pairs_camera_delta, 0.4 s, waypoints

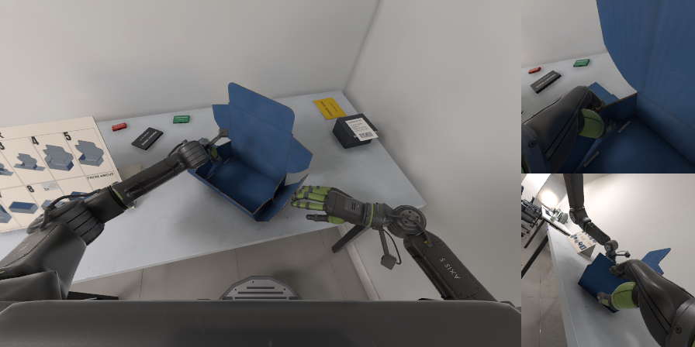R 136 111 563, -62 25 75, -71 -59 -39, 54, tips 21 37 125, 21 106 124, 5 107 125, -12 107 122, -28 105 102. L -163 -64 767, 33 35 88, 53 70 -48, 0, tips 15 -40 124, 21 -51 126, 1 -52 124, -12 -47 122, -27 -49 109. Base. Head 0 55. Camera 1418, 0 -57 -82

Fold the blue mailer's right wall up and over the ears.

R: position x=-4 y=-2 z=-2 rotation rx=+0.0 ry=+0.6 rz=+0.8 thumb thumb_x=+0 thumb_y=+0 thumb_z=+0 index index_x=+0 index_y=+1 index_z=+0 middle middle_x=+0 middle_y=+0 middle_z=+0 ring ring_x=-1 ring_y=+0 ring_z=-1 little little_x=+0 little_y=+0 little_z=+0 | L: position x=+1 y=+5 z=+4 rotation rx=-0.8 ry=-0.2 rz=+0.3 thumb thumb_x=+2 thumb_y=-35 thumb_z=-19 index index_x=-3 index_y=+26 index_z=-13 middle middle_x=+4 middle_y=+12 middle_z=-8 little little_x=+0 little_y=+0 little_z=+0 | base forward=+0 left=+0 turn_left=+0.0
